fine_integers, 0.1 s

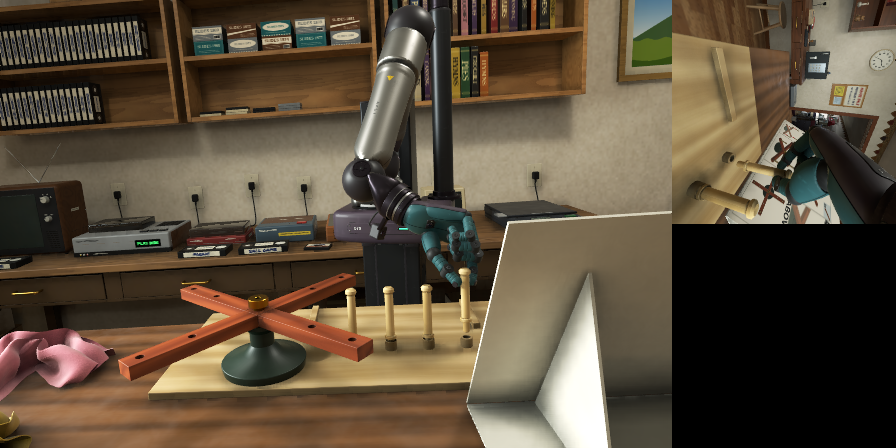R 530 250 121, 68 36 -64, -47 88 0, 2, tips 15 33 125, 16 57 126, 6 44 68, -10 41 60, -22 41 54. Base. Camera 1226 305 348, -92 -34 -19, -33 94 -7
52996,25021,12109,-5526,22117,2620,192,1522,3344,12463,1623,5697,12581,624,4374,6787,-966,4126,6038,-2167,4052,5436,0,0,0

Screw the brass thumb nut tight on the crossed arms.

52959,24933,14352,-5518,22124,2622,0,1576,4046,12289,1709,5025,12398,616,4362,6847,-971,4087,6058,-2146,4055,5422,-14,-8,-4
